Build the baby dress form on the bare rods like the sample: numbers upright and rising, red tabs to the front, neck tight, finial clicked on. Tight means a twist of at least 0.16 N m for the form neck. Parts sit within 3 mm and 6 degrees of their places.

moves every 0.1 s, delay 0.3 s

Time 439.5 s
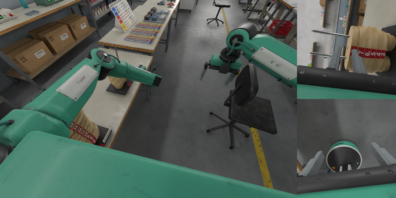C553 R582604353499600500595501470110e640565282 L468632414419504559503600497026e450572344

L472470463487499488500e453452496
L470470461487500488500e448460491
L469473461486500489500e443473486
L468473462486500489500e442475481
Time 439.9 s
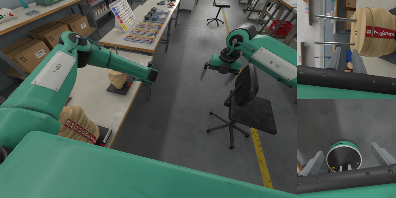C553 R582604353500600500595500470110e641565282 L460622402421524556517597482026e433558346

L467475461485501490500
L466477461485502490500
L465478460485503490500
L464480460485504491500
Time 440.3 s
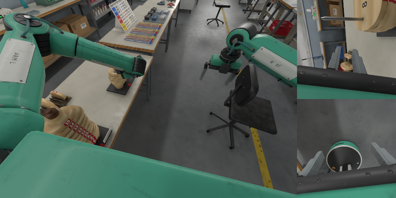C553 R582604354500600500595500470110e641565282 L448610386428547550531588463026e409542340

L463482460485505491500
L463485461486506492500
L461488460485507492500
L459491460485508493500
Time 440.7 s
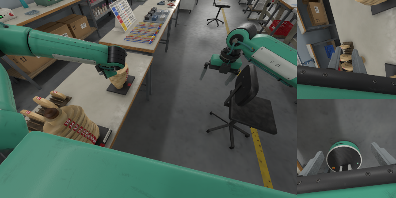C553 R582604354500600500595500470110e641565282 L433601370438566542539573444026e384536326

L459494461486509493500
L458498462486511494500
L457501464487512495500
L456504465487513495500
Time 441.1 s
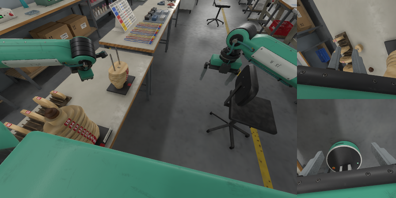C553 R582604354500600500595500470110e641565282 L417596354450580534539555426026e361540304

L457508466488514496500
L458512468489515497500
L458514470490515497500e495539436
L457516470490515497500
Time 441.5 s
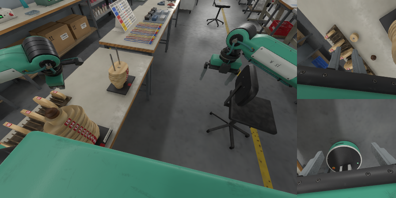C553 R582604354500600500595500470110e641565282 L399597340463589526527537411026e346555274

L458516470491515497500e504520441
L457516469491514496500e506508443
L457515467492512496500e509507446
L458515467493511495500e512510451
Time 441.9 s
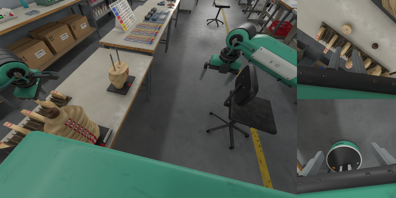C553 R582604354500600500595500470110e641565283 L381604328473594519508522403026e343572246

L459515467494510495500e514511458
L459514466494509494500e514507462
L459514465494509494500e513502465
L460513465495508494500e510488469
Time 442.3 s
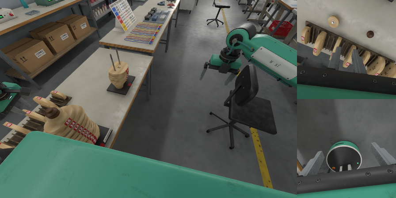C553 R582604354500600500595500470110e641565283 L362611315483598513491511401026e347576222

L460513464495506494500
L460513463495505493500
L460512463496505493500e509498482
L461512463496504493500e507500487
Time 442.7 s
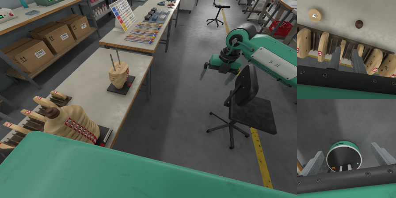C553 R582604354500600500595500470110e641565283 L345617301493600506480505402026e353577206

L462512463496503492500e505500491
L461512462496503492500e502496495
L462511462497503492500e499482496
L462511462497502492500e496481501
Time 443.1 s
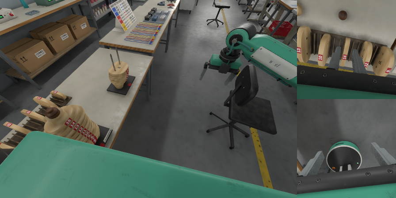C553 R582604354500600500595500470110e641565283 L327623285505600500474501403026e357574198

L462510461497501492500e496489504
L463510462497500492500e494498510
L463510461497500492500
L465509464498500493500
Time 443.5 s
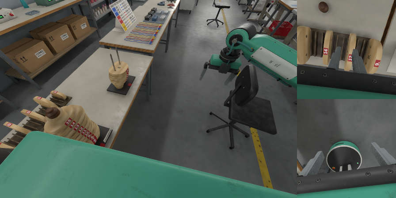C553 R582604354500600500595500470110e641565283 L311629270518598495471501404026e357569196

L469508467498500493500
L476505474498500495500
L483503481498500497500
L491502489499500498500e495503511
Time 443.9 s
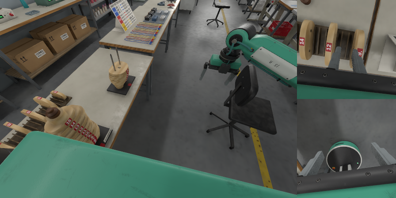C553 R582604354500600500595500470110e641565283 L295633254529595492471501404026e354568201

L497500495e497503506
Le499504502
hold
hold
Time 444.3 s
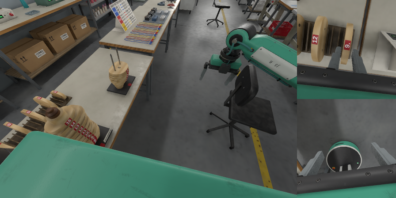C553 R583604354500600500595500470110e641565283 L289635248535593491471501404026e351568208

hold
hold
hold
L502499499
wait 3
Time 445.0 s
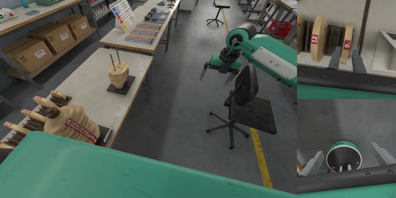C553 R582604354500600500595500470110e641565283 L289635248534593491471501404026e351569208

L502506498499499500507
L503514497
L505520496
L507522496
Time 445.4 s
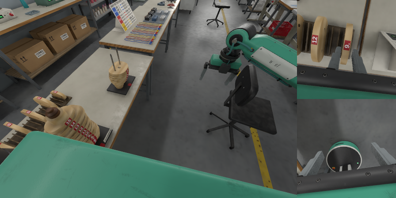C553 R582604354500600500595500470110e641565283 L289635248534593491471501404026e351569207

L509523496
L509521497
L508518497
L506513497
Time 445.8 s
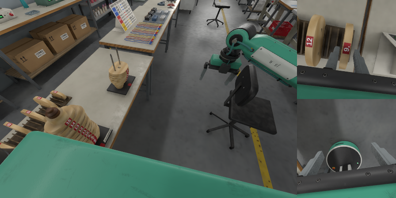C553 R582604354500600500595500470110e641565283 L291643247535593490472500404033e352572207

L504507498500500500500
hold
hold
hold
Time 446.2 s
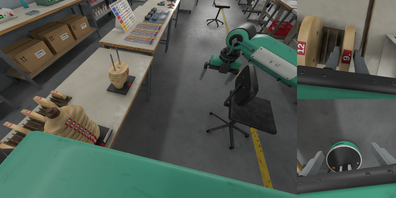C553 R582604354500600500595500470110e641565283 L294651246534593490472500404033e353575205

hold
L500498499500500500467
hold
hold
L501499499
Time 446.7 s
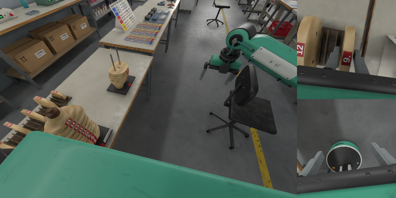C553 R582604354500600500595500470110e641565283 L294651246535593490472500404033e353575205

L500498499
L498490500
L494480501e498495503
L491471503
L491465504500500501500
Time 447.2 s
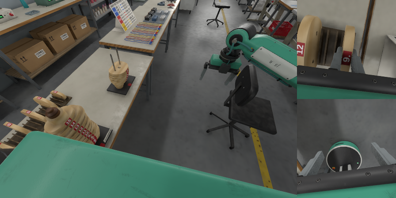C553 R582604354500600500595500470110e641565283 L294651246535593490472500404020e353575206

L497462508501500502500
L505460512502500504500
L516460517502500506500e507474481
L526461521503499507500e508474478
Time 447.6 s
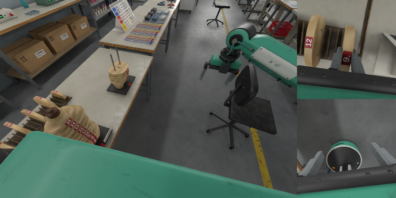C553 R583604354500600500595500470110e641565283 L291641247534593490472500404020e352571207

L533464524503499507500e511484477
L535466526504499507500
L536467528504499508500
L538468528505499508500
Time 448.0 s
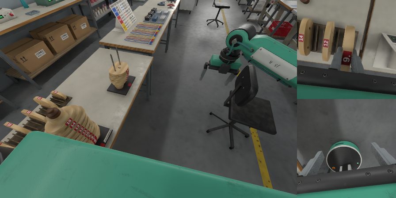C553 R583604354500600500595500470110e641565283 L296625254526596492472500404020e354561200

L538469529505499507500e507496489
L538469530505498507500e503498494
L538471531505497507500e501499498
L538472531506497507500e498500501
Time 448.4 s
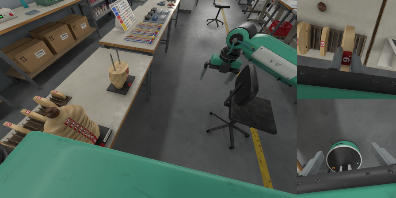C553 R582603354500600500595500470110e641565283 L311610266514599498473502404020e359556191

L539473533506497506500
L539474534506497506500
L539476535507497506500
L539477536508496506500e489500519
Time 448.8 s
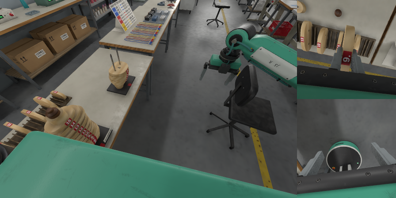C553 R582604354500600500595500470110e641565283 L327599279503600505476506403020e360556190

L539478536508496505500e487501523
L539479537508496505500e485497529
L539481539508495504500e483496534
L539483540508495504500e482496539
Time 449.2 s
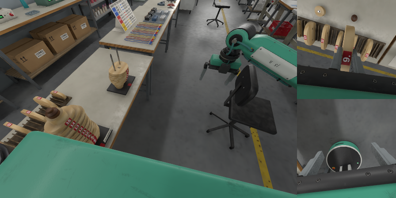C553 R582604354500600500595500470110e641565283 L343589294494599514480512403020e356554195

L539485540508495504500e482497543
L539486540509494504500e484496550
L539488541510494503500e486498554
L539490542510494502500e488499558
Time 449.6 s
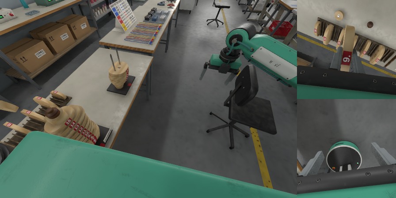C553 R582604354500600500595500470110e641565283 L360582311486596524486522403020e349553209

L538492542510494502500e491502562
L538493543511493502500
L538495543512493502500
L537496543512493502500
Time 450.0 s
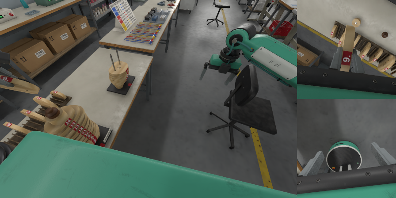C553 R582604354500600500595500470110e641565283 L376577329479591535493534406020e343551231

L537497543512493502500
L537499544512493502500
L537501543513493502500
L537501542514492503500e523510565
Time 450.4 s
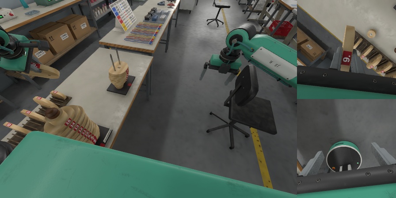C553 R582604354500600500595500470110e641565283 L391576347472584546502548412020e342552258

L537502542514492504500e527509563
L538503542515492505500
L537505541515492505500
L537506541515491505500
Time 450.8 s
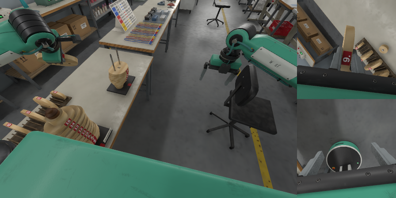C553 R582604354500600500595500470110e641565282 L407577366464574557510563423020e350557285

L535508540516491506500e543504550
L535510539516491507500e544493546
L534509537516492507500e546485542
Re499501501 L533510535516491507500e550482540
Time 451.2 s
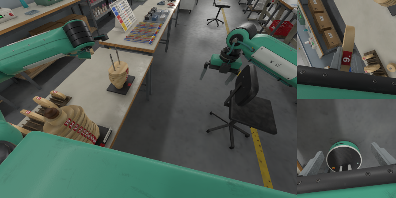C553 R582603354500600500595500470110e641565282 L422578384452559565514579440020e364561310

L531512534517491507500e556482537
L530513533516491508500e559481534
L528513531516491508500e565483531
L527513528515491508500e567487526
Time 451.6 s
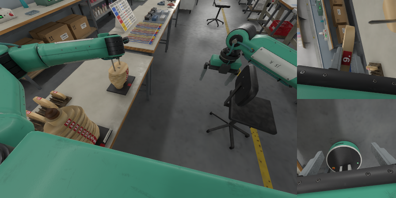C553 R582604354500600500595500470110e641565282 L437584401439538569513591461020e384557328

L523512524514492507500e565495521
L519510519512493506500e556500514
L512508513509494505500e545503509
L507505509505496503500e531504505
